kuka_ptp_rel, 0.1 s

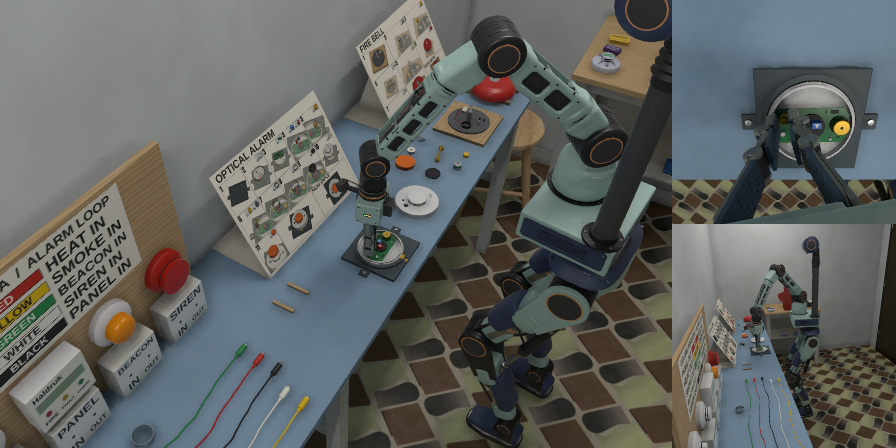R joints -45 43 -2 102 3 35 19, 392 343 849, 0 0 -100, 37 -93 0, 13. Torso joints 380. Base. Camera -217 1255 2046, 43 -55 -71, -79 -61 -1

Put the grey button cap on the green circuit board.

PTP_REL {A1 0.00, A2 -0.70, A3 -0.02, A4 0.13, A5 -0.02, A6 0.56, A7 0.01}
GRIP(19.6)
